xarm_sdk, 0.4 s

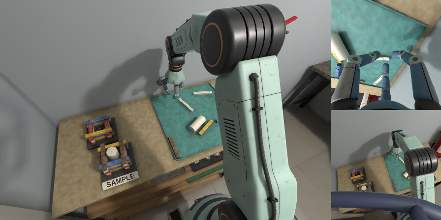R 533 -60 1001, -2 0 -100, 98 -21 -2, 30, tips 0 -23 147, 20 12 147, -20 12 147. Base. Head -22 51. Camera 43 182 1533, 59 -23 -77, -37 -93 0
arm.set_servo_cartesian([533.1, -60.0, 1000.7, -178.8, 0.0, 77.9])
arm.set_gripper_position(181)
arm.move_thumb(0.0, -23.0, 146.8)
arm.move_index(20.1, 11.5, 146.6)
arm.move_middle(-20.0, 11.6, 146.6)
base.move(0.0, 0.0, 0.0)
head.move(-21.7, 50.8)

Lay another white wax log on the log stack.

arm.set_servo_cartesian([549.3, -159.5, 1001.0, -179.5, 0.3, 75.1])
arm.move_thumb(0.0, -23.5, 146.1)
arm.move_index(20.3, 11.5, 146.6)
arm.move_middle(-20.0, 11.5, 146.7)
base.move(-0.2, 0.1, 0.0)
head.move(-21.6, 50.7)
